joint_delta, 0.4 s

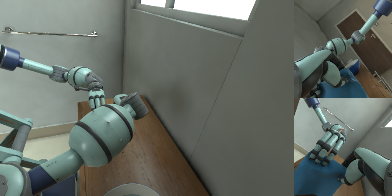R joints 76 42 -69 78 124 -69 -62, 587 -136 139, 0 31 -95, 0 95 31, 11, tips 15 32 125, 21 59 126, 4 58 126, -13 51 122. L joints 56 20 -59 94 109 -40 -50, 498 -138 137, 0 -69 -72, 0 72 -69, 12, tips 15 -33 124, 21 -60 125, 4 -59 126, -13 -54 122. Torso joints 319. Camera 473 -627 548, 37 76 -53, 92 -37 11

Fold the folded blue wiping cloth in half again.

R473467491507472543509489t500503500i500497499m500498499r500501500 L446536531507527472434488t501495499i500503499m500501500r500501499
